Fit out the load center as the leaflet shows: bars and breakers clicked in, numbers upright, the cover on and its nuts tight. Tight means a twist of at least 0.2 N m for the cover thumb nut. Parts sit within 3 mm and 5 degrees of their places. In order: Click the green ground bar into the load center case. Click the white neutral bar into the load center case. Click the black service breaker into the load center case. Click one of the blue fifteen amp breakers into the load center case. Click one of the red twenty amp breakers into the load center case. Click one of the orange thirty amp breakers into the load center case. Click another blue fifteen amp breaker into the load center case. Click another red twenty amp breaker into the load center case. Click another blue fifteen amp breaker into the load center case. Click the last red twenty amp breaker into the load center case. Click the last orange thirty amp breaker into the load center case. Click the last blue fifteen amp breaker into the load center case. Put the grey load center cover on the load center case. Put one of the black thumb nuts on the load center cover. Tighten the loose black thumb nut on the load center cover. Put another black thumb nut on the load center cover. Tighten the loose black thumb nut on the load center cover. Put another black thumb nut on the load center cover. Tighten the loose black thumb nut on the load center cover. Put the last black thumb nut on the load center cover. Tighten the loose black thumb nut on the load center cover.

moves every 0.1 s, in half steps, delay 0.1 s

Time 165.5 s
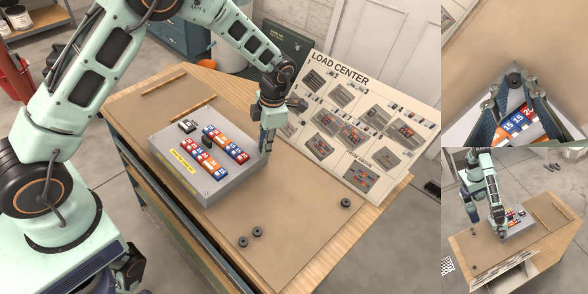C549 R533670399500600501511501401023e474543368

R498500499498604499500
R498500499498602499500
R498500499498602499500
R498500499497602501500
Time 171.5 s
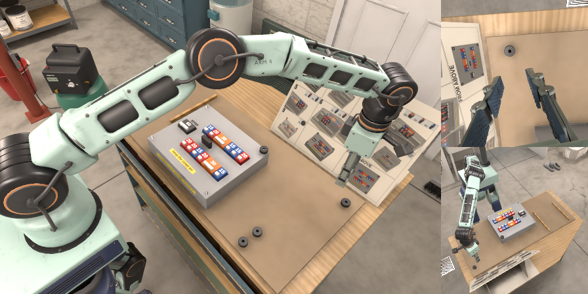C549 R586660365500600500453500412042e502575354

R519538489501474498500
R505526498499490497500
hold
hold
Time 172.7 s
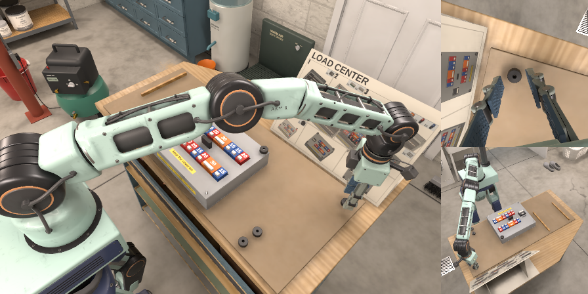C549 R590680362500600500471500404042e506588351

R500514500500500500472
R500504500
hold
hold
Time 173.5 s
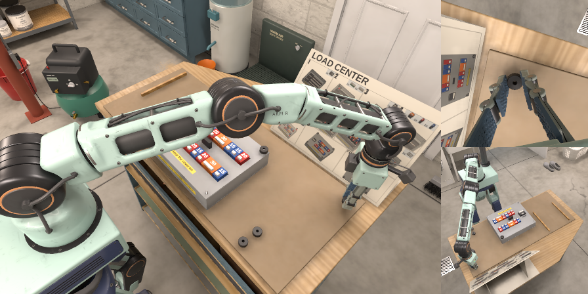C549 R590679362500600500471500404023e505585351

R499394502500478500500
R492396507500456500500
R470414523500432500500e470430519
R447438543499414502500
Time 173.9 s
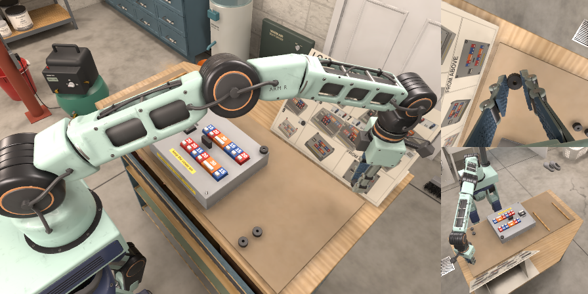C549 R589656363501600501494501400023e501571352

R432466560499402502500
R425488565499400502500
R422500566500400500500
R421500568500398500500
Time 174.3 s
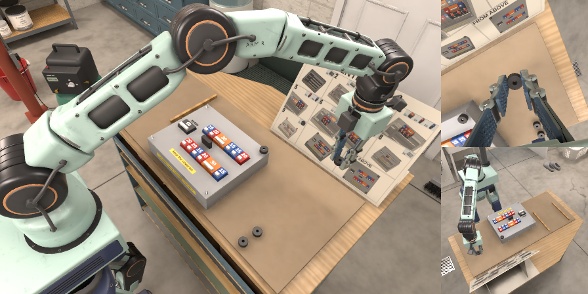C549 R576650374500600500555500416023e492558358

R421500568499398502500
R424500567501400503500
R422500566501398503500
R422498566502400501500
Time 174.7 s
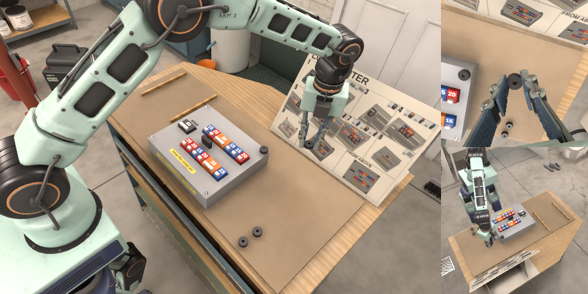C549 R558650389500600500598500479023e483547360

R421498568502398501500
R425500565499400502500e470480510
R422500566499398502500
R422500566502400501500
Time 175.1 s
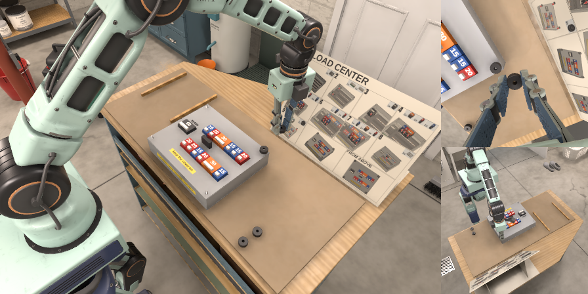C549 R539650405500600500579500561023e474540362

R421498568502400501500
R422500566502400501500
R424500567501400503500
R424500567501398503500
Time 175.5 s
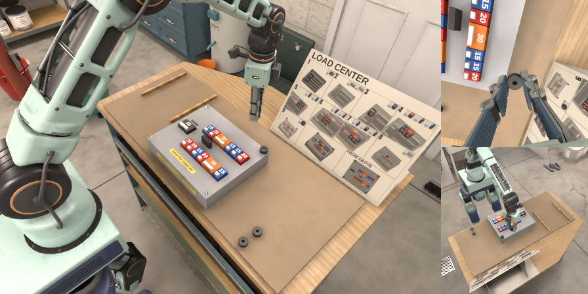C549 R522650420500600500514500599023e471538363

R422500566502398501500
R419500567502398501500
R421500568502400501500
R424500567502406501500e490512529
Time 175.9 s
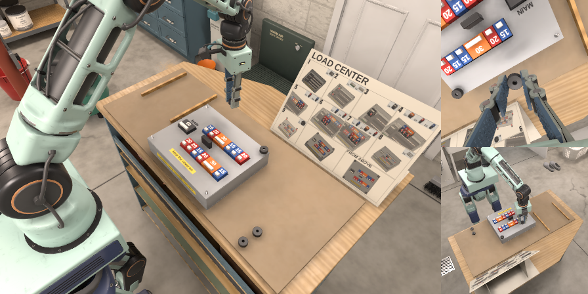C549 R505650435500600500441500580023e470539367

R426502563502418501500e496516527
R434504556502436501500e515526519
R456518538502462501500e526530511
R479528519502484501500e525528508
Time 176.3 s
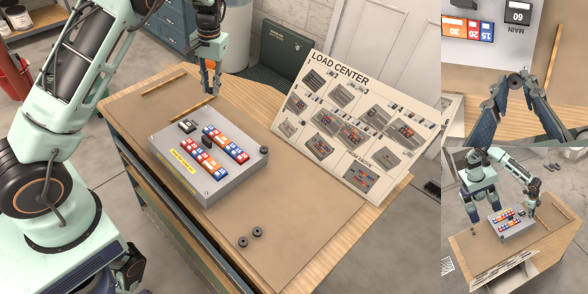C549 R491651447500600500408500540023e470543371

R492522507502494501500e516518504
Re506506501
R498500499
hold
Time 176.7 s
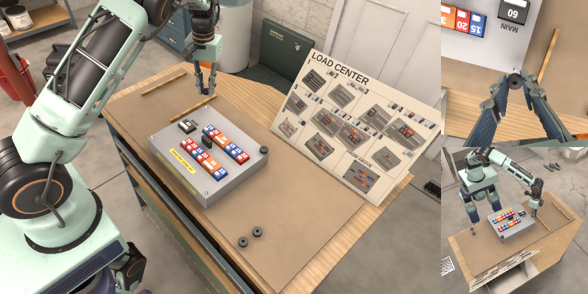C549 R488655450500600501405500532023e473546372

R500502500
R501514503
R500530504
R500546504
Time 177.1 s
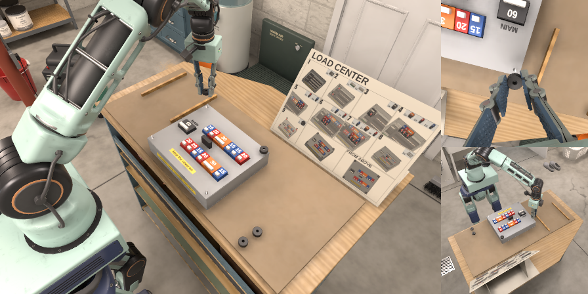C549 R488657450500600500405499532023e474548373

R501552503
R500542500
R498530499
R499522497
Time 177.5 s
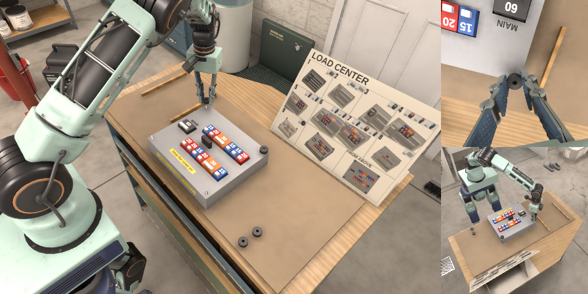C549 R488666450500600500405499532023e476552376

R500518500
R502512501
hold
hold
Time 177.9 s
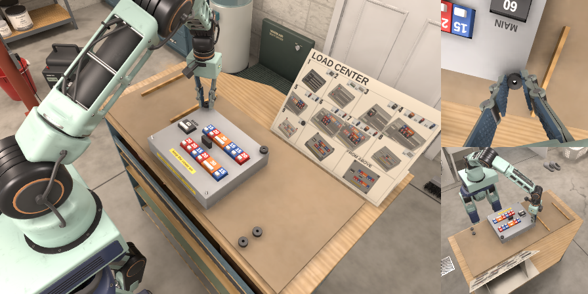C549 R488669450500600501405500532023e476553376

R502504501498510499500
R502504501498528499500
R503504499500560500500
R503504499500590500500
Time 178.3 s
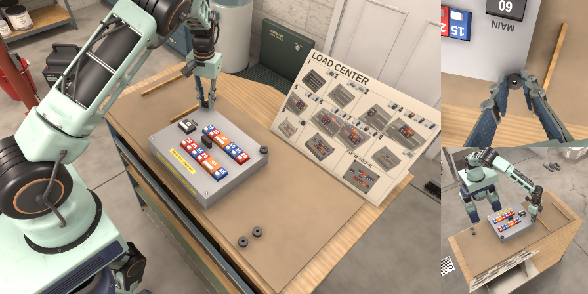C549 R488669450500600500409500541023e475553377

R503504499498606499500
R503504499498608499500
R503504499498608499500
R503504499498610499500
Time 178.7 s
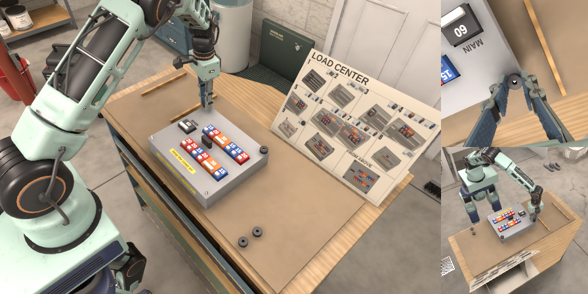C549 R488669451500600501470499595023e468550381

R504504497498608499500
R504504497498610499500
R504504497498608499500
R504504497497608501500
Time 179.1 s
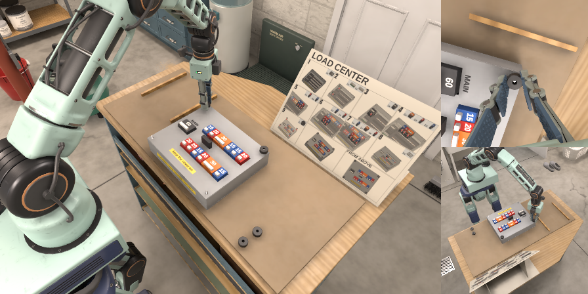C549 R488669451500600501548499588023e462548384

R503504495497610501500
R503504495496610500500
R503504495496610500500
R503504495496608500500
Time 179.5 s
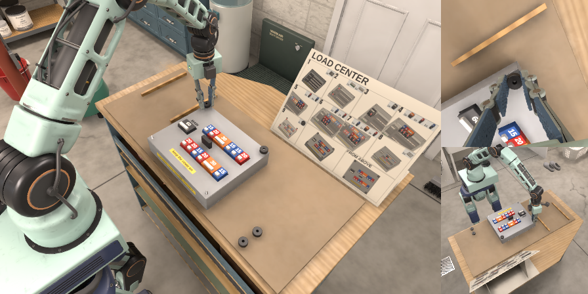C549 R488669451500600501597500525023e455548387

R501504494496608500500
R501504494497608501500
R500504496497610501500e462508521
R500504496497608501500
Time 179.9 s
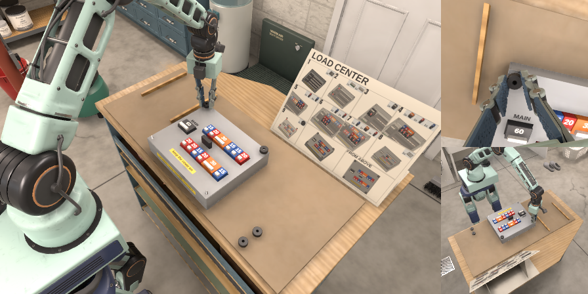C549 R488669451500600501590501456023e451548390

R500504496497608501500
R500504496497608501500
R500504496497610501500
R499504497498608499500
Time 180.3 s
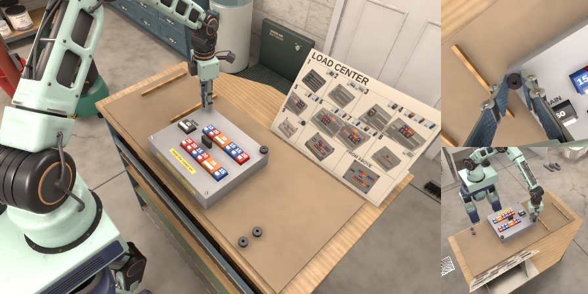C549 R488669451500600501530501405023e443550394

R499504497498608499500
R499504497498608499500
R499504497498608499500
R499504497497608501500
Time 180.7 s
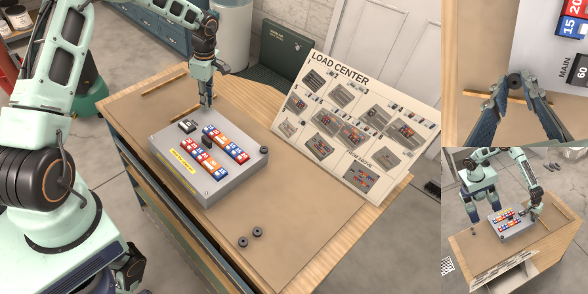C549 R488669451500600501442501418023e436552397

R500504500497608501500
R500504500497608501500
R500504500498610499500e467526521
R500502500498608499500
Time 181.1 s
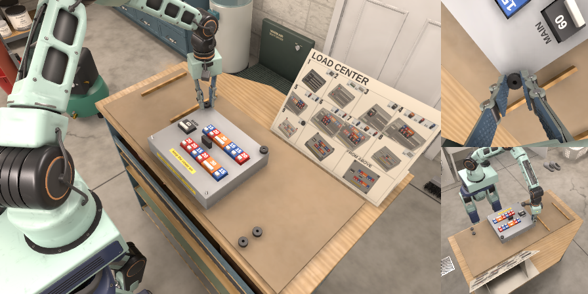C549 R488669450500600501401500485023e429556401

R500502500498608499500
R502502501498602499500
R503502499498564499500
hold
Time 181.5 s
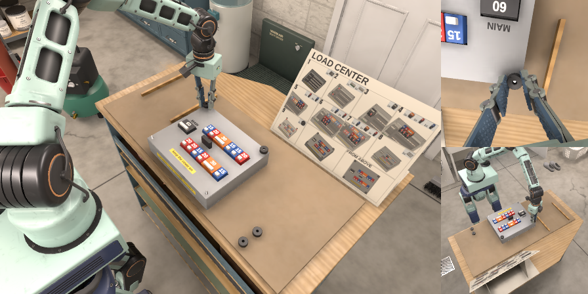C549 R487669450500600501414500552023e425559403

hold
hold
R503502499498490499514
R503502499498474499513
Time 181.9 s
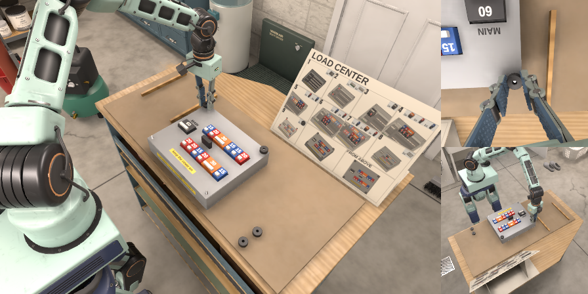C549 R487669450500600501419500559023e425560403

R503502499500440500500
R499500502500410500500
R500500500500400500500
R499500502499398502500e521486490
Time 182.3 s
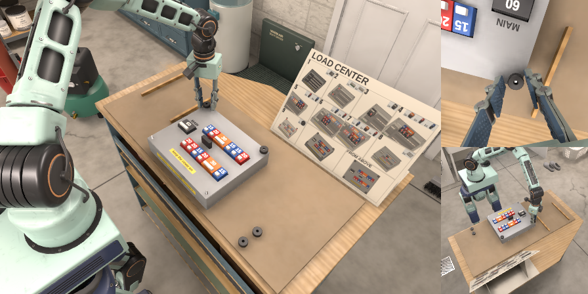C549 R488670450500600500401500512036e429557401

R500500500499396502500
R500498500502396501500
R501500498502396501500
R500500500499396502500
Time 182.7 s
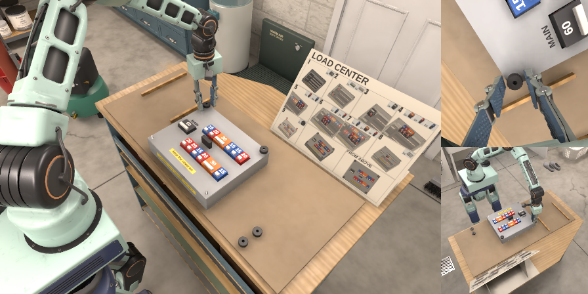C549 R488670450500600500421500439036e435553398

R499500502499398502500
R500500500502398501500
R499500497502398501500
R500500500500396500500
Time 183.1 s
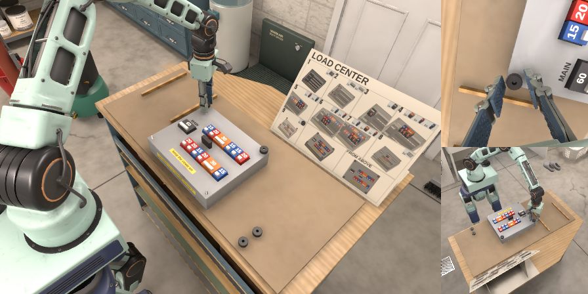C549 R488670450500600500488500401036e441550395

R499500502500396500500e524494487
R500498500499396502500
R501500498499398502500
R502500501502398501500
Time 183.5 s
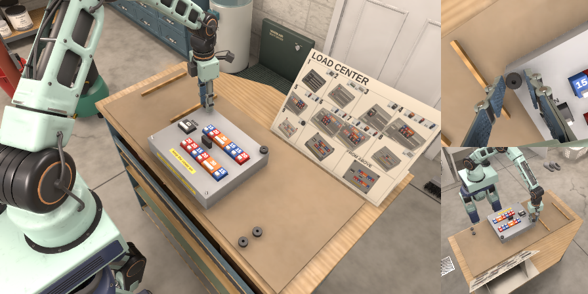C549 R488670450500600500554500416036e445549393

R500500500502398501500
R498500499499396502500
R500500500499398502500
R500500500502396501500
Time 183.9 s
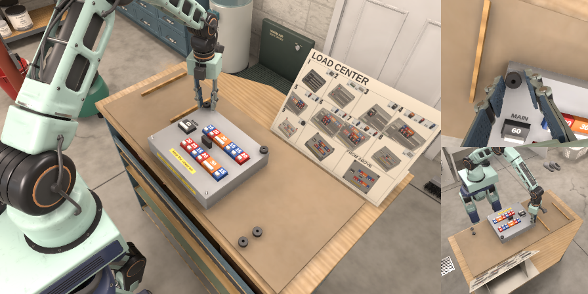C549 R488670450500600500598500478036e452548389

R500500500502396501500
R500500500500398500500e523502489
R500500500500398500500
R498500499499398502500
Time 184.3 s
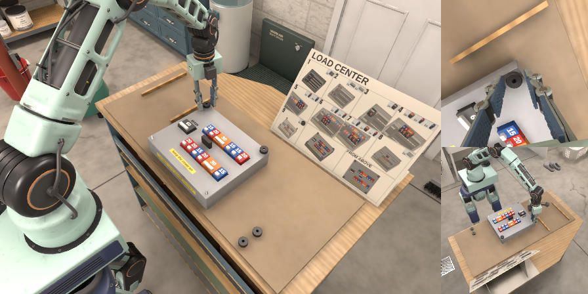C549 R488670450500600500579500562036e460548385

R500500500499398502500
R502500501502398501500
R500500500502398501500
R498500499502396501500
